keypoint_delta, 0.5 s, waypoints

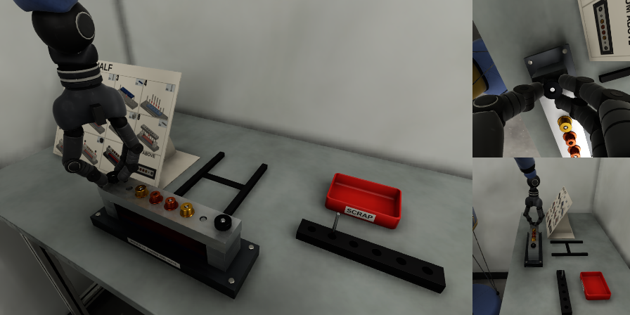R -250 309 429, 0 100 -1, 76 0 65, 16, tips 0 -21 177, 15 19 178, -15 16 177. Base. Camera 435, 0 54 84, 100 1 0

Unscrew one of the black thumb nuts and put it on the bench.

R498498501499500491503500512t500495500i500505500m500506500 B500500500
